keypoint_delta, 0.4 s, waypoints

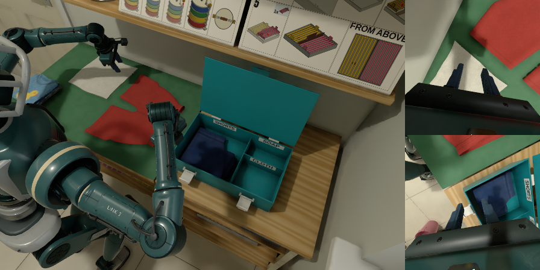R -92 744 491, 5 98 20, 62 -19 76, 42. L -379 813 964, 14 96 25, -5 26 -96, 42. Base. Camera 1679, 1 82 58, 100 -1 0

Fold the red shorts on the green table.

R514513495480497513488499507 L500500500 B501501500
